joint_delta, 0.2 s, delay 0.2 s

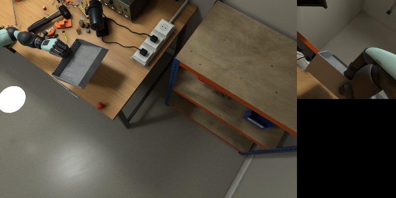R joints -37 -1 82 57 4 1, 509 70 119, 72 -33 -61, 61 -12 79, 0, tips 15 36 124, 21 51 125, 5 49 124, -11 47 122, -30 55 109. Torso joints 401. Base. Camera 939 -515 1147, -1 29 -96, 100 -2 -2

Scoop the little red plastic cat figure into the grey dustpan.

R501500499499504499500t502522491i499487495m500497499r500497498l500499500 B490418576
